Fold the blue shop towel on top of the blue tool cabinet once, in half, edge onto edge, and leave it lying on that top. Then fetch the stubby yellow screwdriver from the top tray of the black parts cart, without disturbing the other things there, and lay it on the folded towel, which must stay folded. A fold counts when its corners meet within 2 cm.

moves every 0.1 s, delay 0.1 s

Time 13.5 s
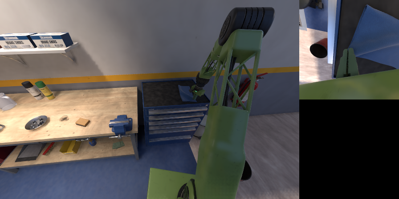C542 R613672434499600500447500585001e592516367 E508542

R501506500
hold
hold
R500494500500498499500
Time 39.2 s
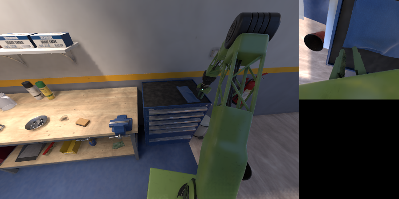C542 R629669439499600500435500576020e601519367 E508542

hold
R500503500501497500500
R500508499501494500500
R500513498501492500500
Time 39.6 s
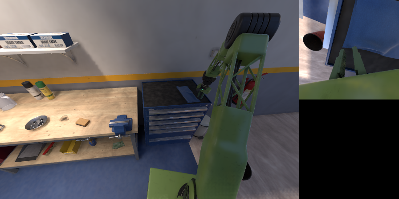C542 R629670439499600501433499574020e601519367 E508542

R500516499502492501500
R500514499502495502500
R501509500502498502500
R500504500
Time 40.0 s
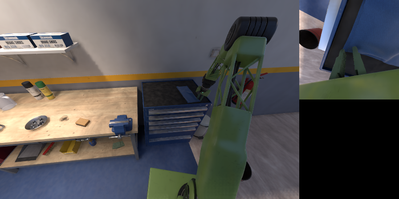C542 R629676438497600503426496567020e603522369 E508542

hold
hold
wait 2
R500502500
R500504500
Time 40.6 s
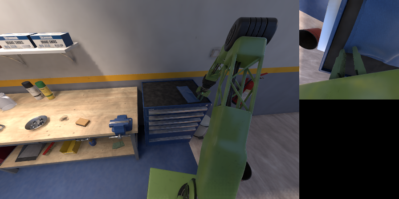C542 R629677438497600504426495567020e604522370 E508542

R500505500
R500504500
R500504500
R500500500
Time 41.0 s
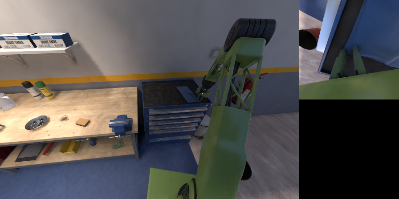C542 R629678438497600504426495567020e604523371 E508542

hold
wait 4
R500501500
R500502500500500500495
hold
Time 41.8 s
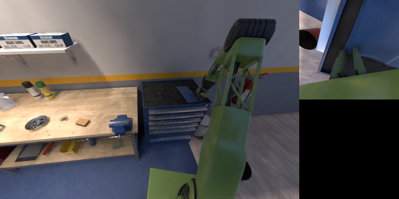C542 R629678438497600504426495567020e604523371 E508542

R499502501500500500490
R499502501
R499502501500500500497
R499502501
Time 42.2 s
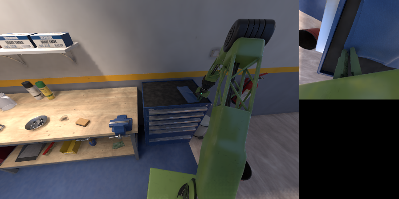C542 R628679438497600504426495567009e604524371 E508542

R499502501500500500495
R499502501
R499502501
hold
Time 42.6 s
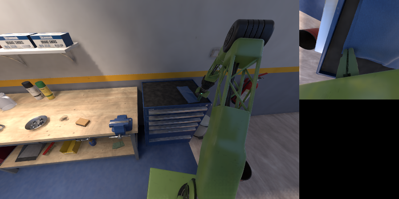C542 R628679439497600504426495567002e604524371 E508542

hold
hold
R500499500
R500495500
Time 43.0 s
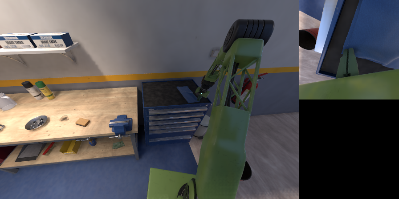C542 R628679439497600504426495567001e603524371 E508542

R501490499499498499500
R502486498498497499500
R502485498498496499500
R503488497498496498500
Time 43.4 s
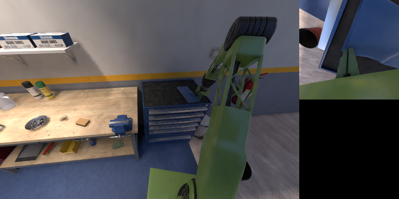C542 R628674438498600502424497565001e603522370 E508542

R504497495
R504506495499499499500
R504509496
R502506497
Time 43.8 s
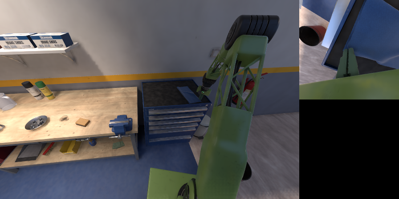C542 R630674436500600500422500562001e602521368 E508542

hold
R501501500
hold
hold
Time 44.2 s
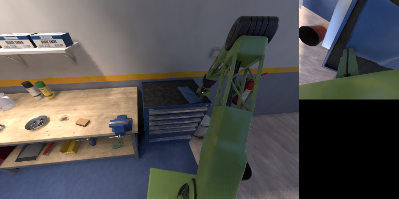C542 R630675436500600500422500562001e603522369 E508542

R502502500
R504504499
R507506498
R508506497
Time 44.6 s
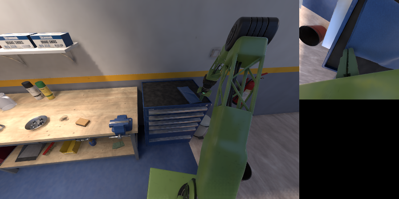C542 R632676435500600500422500562001e604522369 E508542

R508505497
R507503498500500500510
R504501498500500500506
R502500499500500500510
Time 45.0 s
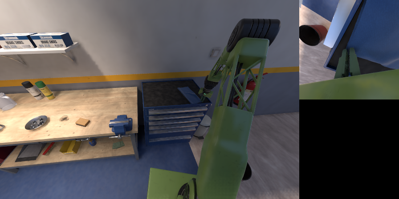C542 R635678434500600500422500562009e607524369 E508542

R501499500
R501498500500500500515
hold
R500499500
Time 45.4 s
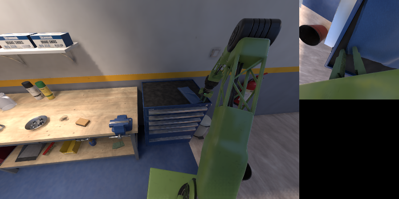C542 R635678434500600500422500563020e607523369 E508542

R500499500
hold
hold
hold
R500495500
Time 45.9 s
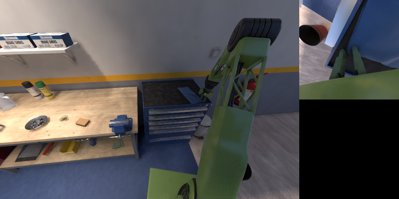C542 R635677434500600500422500562020e607523369 E508542

R499489500500499500505
R498483500500498500500
R497478501500495500520
R493477501500491500500
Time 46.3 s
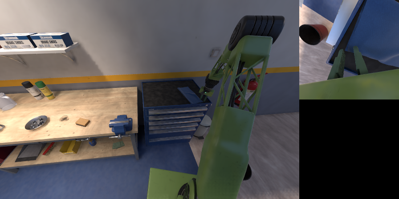C542 R635673434500600500421500561025e606520367 E508542

R490479501500487500527
R488481502500484500500
R488481502500483500527
R487482502500484500500
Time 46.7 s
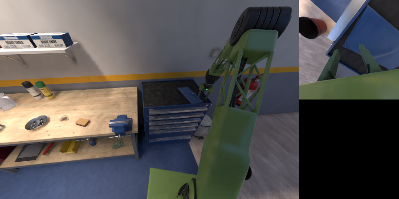C542 R631663435500600500411500545060e601515362 E508542

R488483502499485500516
R492487502499489500500
R495493502500493500500
R497497500500496500500
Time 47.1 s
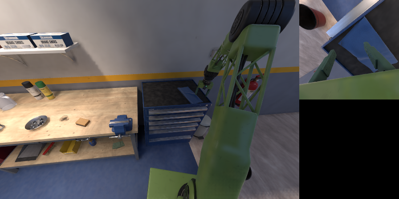C542 R626656436500600500403500525083e597511360 E508542

hold
hold
hold
R502503500500503500489
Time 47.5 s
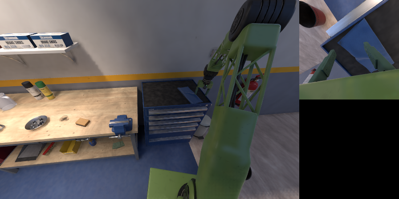C542 R625655436500600500402500521083e596510359 E508542

R504508500500506500470
R506512500500508500500
R507514500500509500468
R507515500500510500500
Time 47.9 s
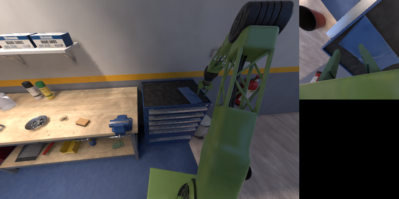C542 R627659436500600500405500530047e598512361 E508542

R507515500501510500475
R507514499501510500500
R508514499500510500472
R507515500500509500500
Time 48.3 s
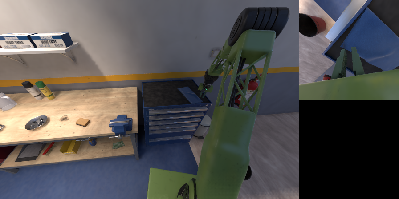C542 R631665436500600500411500545013e601516364 E508542

R506515500500508500500
R504515499
R503516499500502500500
R503513498
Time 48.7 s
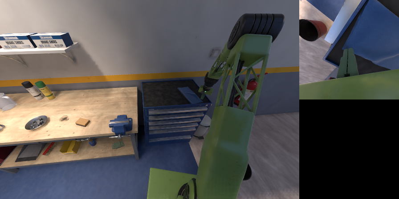C542 R633672435500600500415500553000e604520367 E508542

R504509497
R505506497
R506505497
R505505497
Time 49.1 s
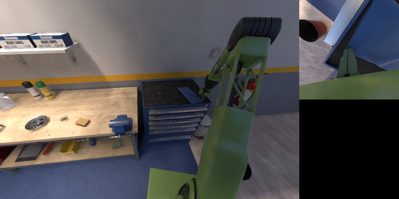C542 R635676434500600500416500554000e606522368 E508542

R503505498
hold
hold
hold
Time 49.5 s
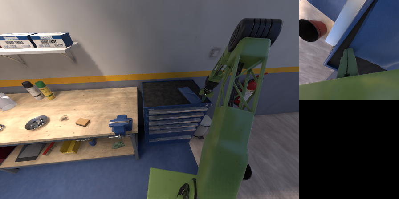C542 R636678434500600500416500554000e607523369 E508542

R500501500
R500502500
R501503500
R501504499
R501504499
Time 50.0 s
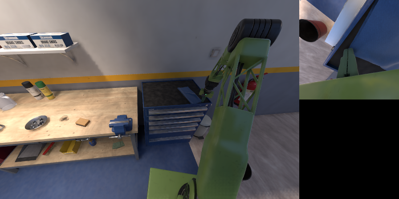C542 R636679433500600500416500554000e608524369 E508542

R500503500
R500500500
R500500500
hold
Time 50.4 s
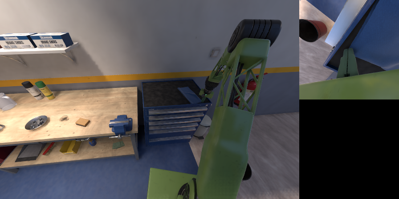C542 R636679433500600500416500554000e608524369 E508542

hold
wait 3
R502500499
R503500498
hold
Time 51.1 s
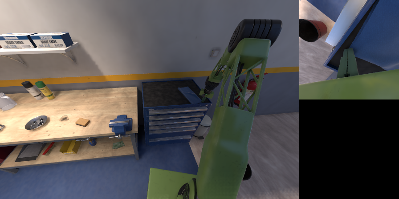C542 R637679433500600500416500554000e608524369 E508542

R501501500
hold
hold
R500500500
R500497500
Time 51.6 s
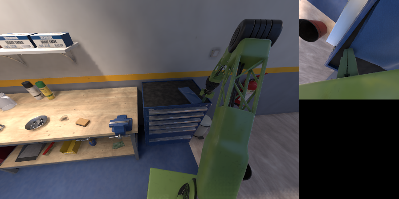C542 R637679433500600500416500554000e609524369 E508542

R500493500
hold
hold
R500500500
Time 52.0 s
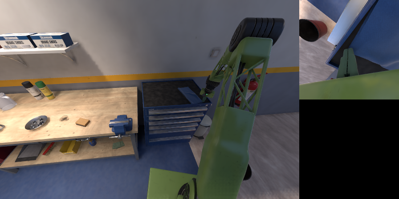C542 R637677433500600500416500554000e608523368 E508542

hold
hold
hold
R500495500
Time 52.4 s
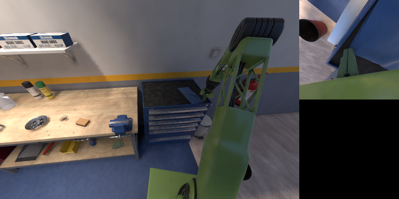C542 R637677433500600500416500554000e608523368 E508542

R499489501500499500521
R495485504500497500500
R491483508500495500540
R488484510500493500537
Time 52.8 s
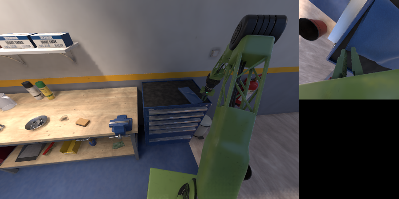C542 R636672434500600500414500551020e606520366 E508542

R487487511500492500535
R490492510500494500500
R493494506500496500500
R497497503
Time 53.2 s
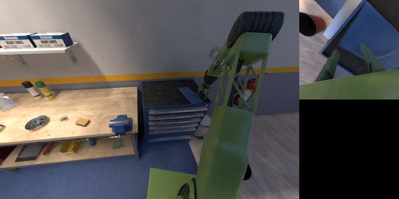C542 R631667438500600500409500542062e602518366 E508542

R499499501
hold
hold
R496495496500499500500
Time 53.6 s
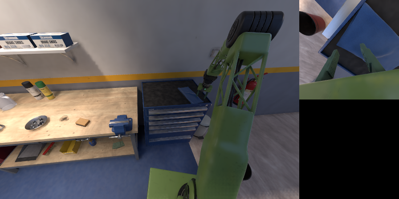C542 R630666439500600500409500541062e601518366 E508542

R491490492500498500505
R483481486500498500500
R477475481500497500507
R472470477500496500500
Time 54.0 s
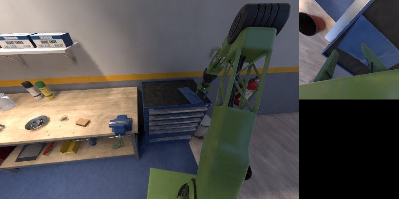C542 R625660434500600500408500539069e598513362 E508542

R470469475500495501504
R470469475500496501500
R471468475499496500503
R470468475499495500500
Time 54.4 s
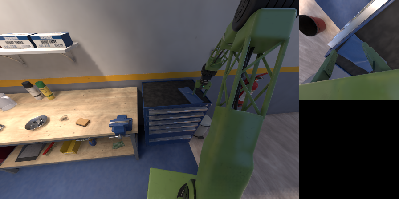C542 R612646423500600501405499532077e588500349 E508542

R470468475499495500504
R470468474499496500500
R470468475500496501504
R471468475500496501500
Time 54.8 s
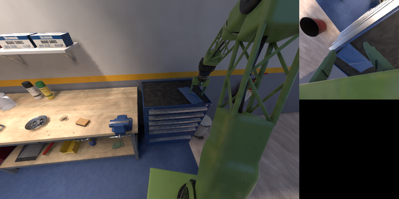C542 R598632412500600500403500526084e578489334 E508542

R471468475499496500503
R470468476499495500500
R471469475500496501504
R472470476500496501500
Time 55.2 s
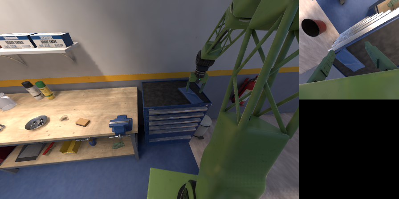C542 R585618401500600500402500519091e569480317 E508542

R475472478499496500500
R481480485499497500500
R488488491
R495495496
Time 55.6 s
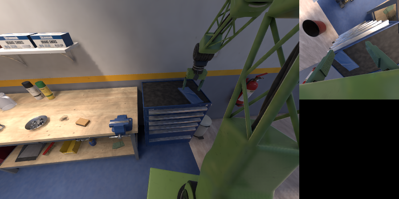C542 R575607393500600500401500514093e563474302 E508542

hold
hold
hold
hold
B500500501
